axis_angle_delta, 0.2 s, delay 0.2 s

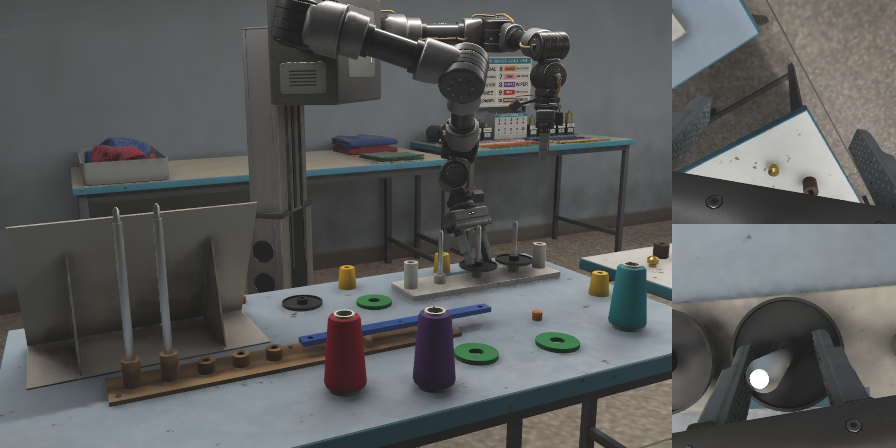R 450 -98 61, 35 -28 -89, -63 -78 0, 45. L 573 263 273, 0 0 -100, 0 100 0, 110. Camera 649 -1589 485, -34 91 -22, 94 35 -2

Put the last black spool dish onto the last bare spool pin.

right position: 0.1 -0.2 5.9; rotation: 0.32 -0.94 0.07 0.1
left position: 0.0 0.0 0.0; rotation: 0.16 0.09 0.98 0.1
